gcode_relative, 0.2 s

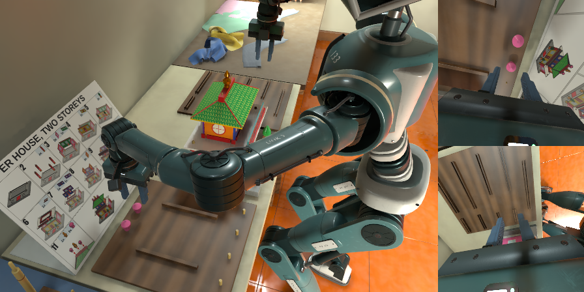R 402 -189 200, 0 0 -100, -98 -20 0, 30. L 475 445 61, 0 0 -100, 98 21 0, 46. Base. Camera -12 853 749, 38 -66 -65, -87 -49 0

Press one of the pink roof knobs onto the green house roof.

T2 G91 G1 X0.0 Y0.7 Z-4.4
